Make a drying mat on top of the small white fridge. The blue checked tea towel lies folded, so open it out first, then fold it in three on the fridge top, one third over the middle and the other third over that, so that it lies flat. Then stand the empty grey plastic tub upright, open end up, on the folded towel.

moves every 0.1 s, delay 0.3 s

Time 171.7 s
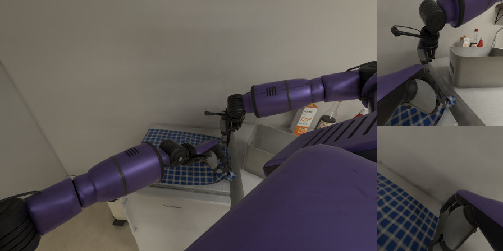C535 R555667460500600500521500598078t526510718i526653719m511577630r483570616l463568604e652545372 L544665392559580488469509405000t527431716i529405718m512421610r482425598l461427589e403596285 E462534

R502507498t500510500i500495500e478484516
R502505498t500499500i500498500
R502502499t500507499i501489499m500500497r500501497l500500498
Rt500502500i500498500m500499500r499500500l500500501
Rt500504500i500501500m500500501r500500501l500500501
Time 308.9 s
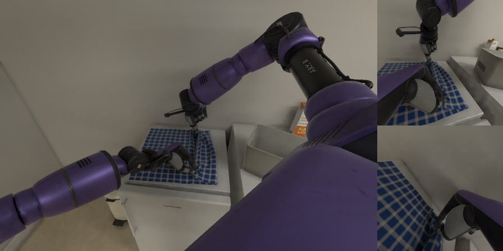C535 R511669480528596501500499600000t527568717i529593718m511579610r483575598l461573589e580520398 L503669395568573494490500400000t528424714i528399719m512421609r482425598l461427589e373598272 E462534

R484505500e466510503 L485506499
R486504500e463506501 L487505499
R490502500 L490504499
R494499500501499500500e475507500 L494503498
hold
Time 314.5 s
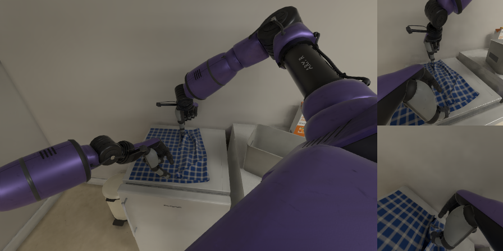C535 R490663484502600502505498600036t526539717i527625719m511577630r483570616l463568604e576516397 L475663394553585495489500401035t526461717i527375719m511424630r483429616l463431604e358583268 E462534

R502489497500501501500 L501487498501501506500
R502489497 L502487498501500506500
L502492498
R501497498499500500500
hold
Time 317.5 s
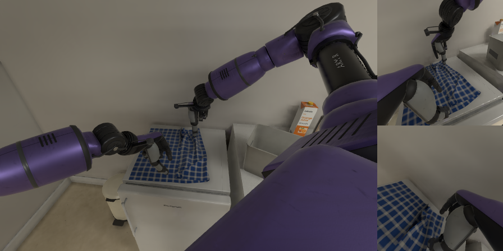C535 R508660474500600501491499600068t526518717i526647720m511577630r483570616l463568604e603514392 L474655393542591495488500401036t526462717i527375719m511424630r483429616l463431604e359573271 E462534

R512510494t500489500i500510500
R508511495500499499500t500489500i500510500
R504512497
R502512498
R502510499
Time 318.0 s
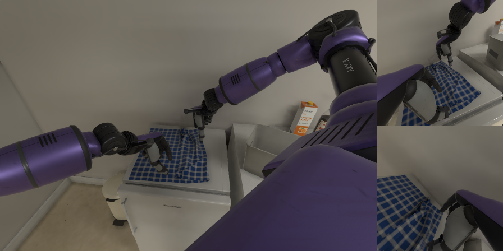C535 R516665470499600500484500599088t526504718i526660720m511577630r483570616l463568604e613518389 L474655393542591495488500401036t526462717i527375719m511424630r483429616l463431604e359573271 E462534

R501507499
R501502499
hold
hold
R502500499
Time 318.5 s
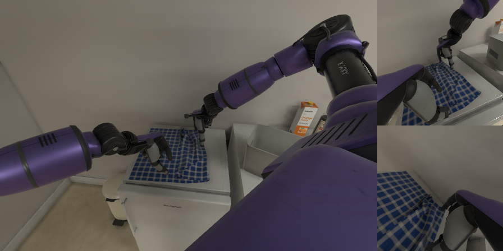C535 R516671470500600500483500599097t526498718i526665720m511577630r483570616l463568604e612521391 L474655393542591495489500401036t526462717i527375719m511424630r483429616l463431604e359573271 E462534

R502502500
R501503500
R501503499
R502503499
R502503499
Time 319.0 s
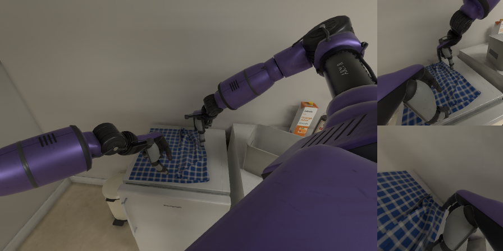C535 R516672470500600500483500599097t526498718i526665720m511577630r483570616l463568604e612522391 L474655393542591495489500401036t526462717i527375719m511424630r483429616l463431604e359573271 E462534

R502503499
R502504499
R502503499
R502503499
R502502499500500501500
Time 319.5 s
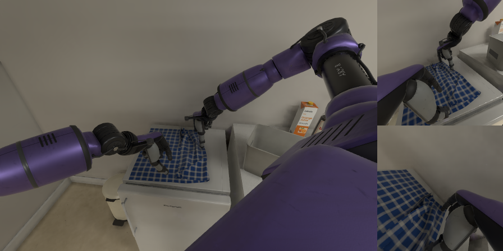C535 R517675470500600500483500599097t526498718i526665720m511577630r483570616l463568604e611523392 L474655393542591495489500401036t526462717i527375719m511424630r483429616l463431604e359573271 E462534

R502503498
R501499498500500500500
hold
hold
hold
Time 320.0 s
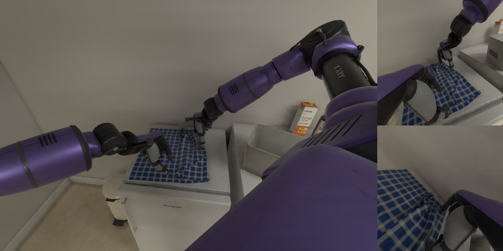C535 R517676471499600500483500599097t526498718i526665720m511577630r483570616l463568604e611524392 L474655393542591495488500401036t526462717i527375719m511424630r483429616l463431604e359573271 E462534

hold
hold
R503499499
R504500499500501500500
R505500499
R505501498500502500500
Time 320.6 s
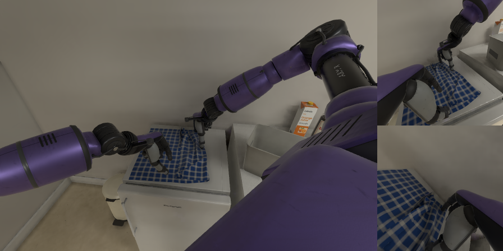C535 R516676470500600500483500599097t526498718i526666720m511577630r483570616l463568604e611524392 L474655393542591495489500401036t526462717i527375719m511424630r483429616l463431604e359573271 E462534

R506501498
R508501498500502500500i500499499
R509501498500503500500
R509501498500503500500t500501500
R509501498500503499500
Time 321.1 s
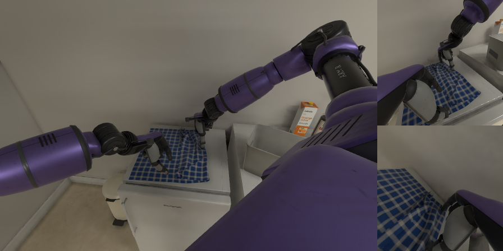C535 R518676470499600500486500599097t526498718i526666720m511577630r483570616l463568604e613525392 L474655393542591495488500401036t526462717i527375719m511424630r483429616l463431604e359573271 E462534

R510501498500503499500
R509501498500503500500i500500501
R509501499500503500500
R509501498500503499500i500500501
R509501498500503499500
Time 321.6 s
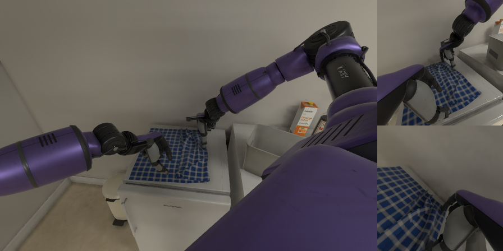C535 R522676470499600500492500600096t527499718i526665719m511577630r483570616l463568604e615525391 L474655393542591495488500401036t526462717i527375719m511424630r483429616l463431604e359573271 E462534

R509501498500503499500
R509501498500503500500
R509501498500503500500
R510501498499503499500
R510501498499503499500
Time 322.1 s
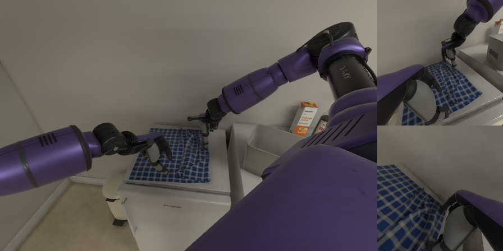C535 R525676469499600500497500600096t527499718i526666720m511577630r483570616l463568604e617526390 L474655393542591495488500401036t526462717i527375719m511424630r483429616l463431604e359573271 E462534

R509501498500503499500t499500501
R509501498500503500500t499500500
R508501498499503500500
R507501499t500504500i500497500m500499499r500500499l500500499
R506501499500501499500t500509501i500492501m500499494r500500495l500501496
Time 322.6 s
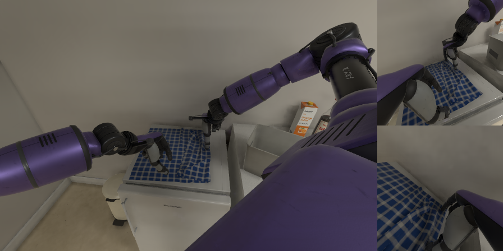C535 R529676469499600501503499600097t526498718i527666720m511577630r483570616l463568604e619526389 L474655393542591495488500401036t526462717i527375719m511424630r483429616l463431604e359573271 E462534

R505501498500501499500t500512501i500489501l501501495
R504501498t500508501i500493501m500500494r500500495l501501496
Rt500503500i500498500m500500494r500500495l501501496
Rt500500499i500501500m500500494r500501495l500501496
Rt500499499i500502499m500500495r500501495l500501496
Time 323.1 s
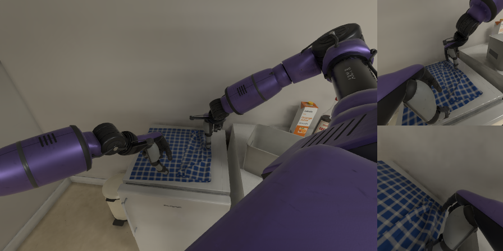C535 R531675469499600500505500600084t526506718i527658720m511576624r483570611l463569600e620526389 L474655393542591495488500401036t526462717i527375719m511424630r483429616l463431604e359573271 E462534

Rm500501498r499502498l500500498
Ri500500499m500501502r499501501l500499501 L501499499t500503500i499497500
Rt500501500m500500505r500500504l500499503 L502499501
Ri500499500m500500506r500500504l501499504 L504500503t500505500i500495500
Rt500502500i500498500m500500505r500500504l501499504 L507501505t500505500i500495500
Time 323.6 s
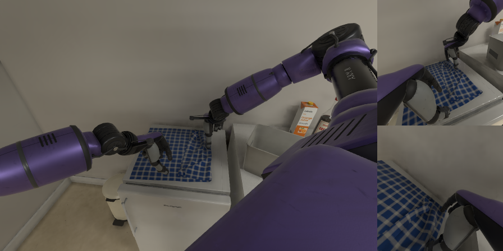C535 R531675469500600501505499600085t526506718i527659720m511576617r483571604l463571594e620526389 L474655393542591495488500401036t526462717i527375719m511424630r483429616l463431604e359573271 E462534

Rr500500503 L508501507501501501500
Rm500500502r500499503l500500502 L510501509t500508500i500492500
Rm500500502 L511501510501500501500t500503500i500497500e519514509
Rt500502500l501500501 L512502510501500502500t500510500i500490500
Rm500500502r500500501 L512502510t500502500i500498500
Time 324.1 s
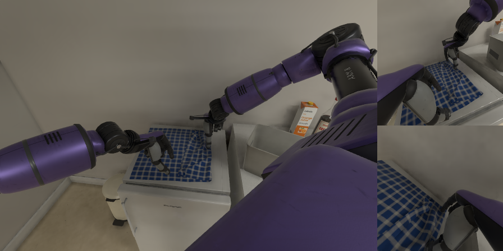C535 R531675469500600500505500600085t526507717i527658719m511577624r483571611l463569600e620526389 L476656396541591495487500401046t526468717i526368719m511424630r483429616l463431604e362573273 E462534

Ri500498500l501500501 L511502510t500509500i500491500
L511502509501500501500t500503500i500497500
Rt500502500 L510504509t500511500i500489500
L511505509502499502500t500504500i500496500e519513507
Rt500503500i500498500 L511505509502499502500t500510500i500491500e519521506
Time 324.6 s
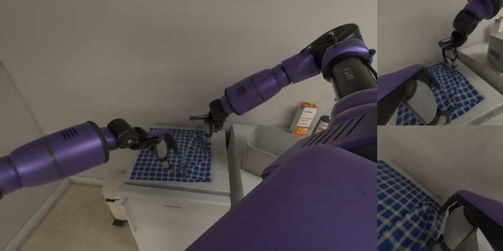C535 R531676469500600500505500600084t526507717i527658719m511577627r483571613l463569602e620526389 L482658403540592494486499401063t526480718i526356719m511424630r483429616l463431604e372576279 E462534

L512505508t500504500i500496500e521525505
Rr500500501 L511506508t500508500i500492500
Ri500497500 L513505508502499501500i500496500
Rt500503500 L514507507502499502500t500507500i500494500
L515507508502499502500t500505500i500495500
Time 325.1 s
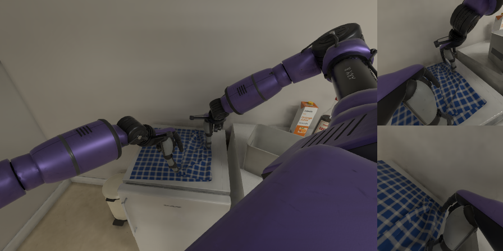C535 R531676469500600500505500600082t526509717i527657719m511577627r483571613l463569602e620526389 L487661408538592493485499401079t526490718i526346720m511424630r483429616l463431604e382581282 E462534

Ri500497501 L514507509t500505500i500495500
L512507509502499502500t500504500i500496500
Rt500503500 L510508507
L509509504
L505511501
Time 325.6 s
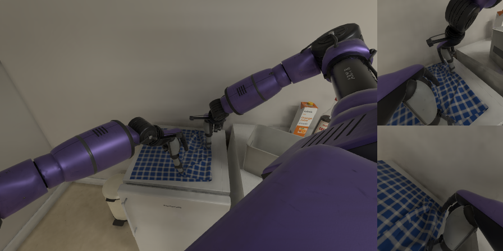C535 R531676469500600500505500600080t526510717i526655719m511577627r483570614l463569602e620526389 L494665413536593493485499401093t526499718i526337720m511424630r483429616l463431604e392582286 E462534

L502511500
L501511499
L501510499
L501508498
L500505498500500501500
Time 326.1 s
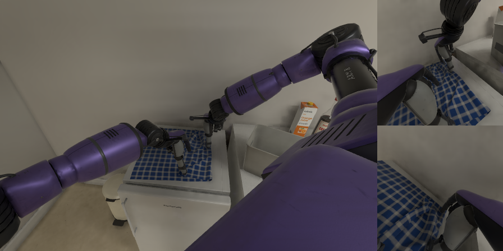C535 R531676469500600501505499600079t526511717i526655720m511577627r483570614l463569602e620526389 L497671416534594495486500401095t526501718i526335720m511424630r483429616l463431604e397585286 E462534

hold
hold
L501499499
hold
hold
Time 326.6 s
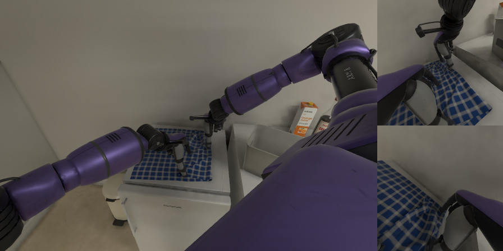C535 R531676469500600501505499600078t526511717i526655720m511577627r483570614l463569602e620526389 L497675416534594495486500401095t526501718i526335720m511424630r483429616l463431604e397587286 E462534

L499499498
L497499497
L495499498
L494499498
L493499497
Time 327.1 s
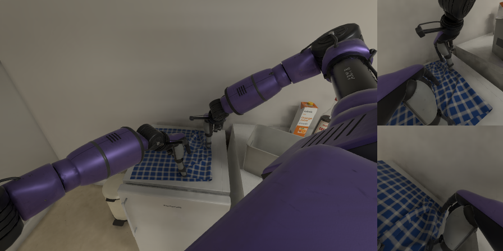C535 R531676469500600501505499600078t526511717i526655720m511577627r483570614l463569602e620526389 L496675416534594495486500401095t526501718i526335720m511424630r483429616l463431604e397586286 E462534

L493499497
L493499497
L493499497
L492499497
L492499498
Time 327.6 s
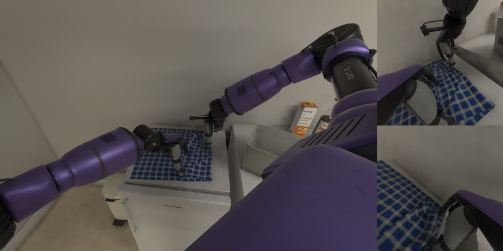C535 R531676469500600501505499600078t526511717i526655720m511577627r483570614l463569602e620526389 L492675415534594495486500401095t526501718i526335720m511424630r483429616l463431604e393586285 E462534

L492499498
L493499497
L492500497
L491500498
L491499498
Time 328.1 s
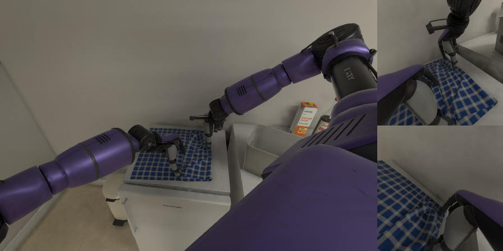C535 R531676469500600501505499600078t526511717i526655720m511577627r483570614l463569602e620526389 L488675414534594495486500401095t526501718i526335720m511424630r483429616l463431604e390587284 E462534

L493498497
L493499497
L493499497
L492499498
L492499498
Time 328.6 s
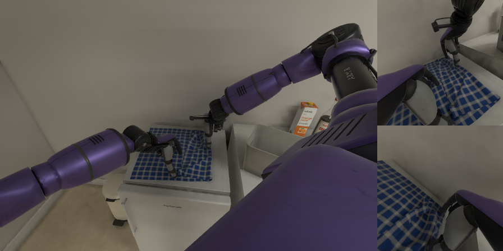C535 R531676469500600501505499600078t526511717i526655720m511577627r483570614l463569602e620526389 L483675414534594495486500401095t526501718i526335720m511424630r483429616l463431604e386587282 E462534

L492500498
L493500497
L493500497
L493499497
L493499497
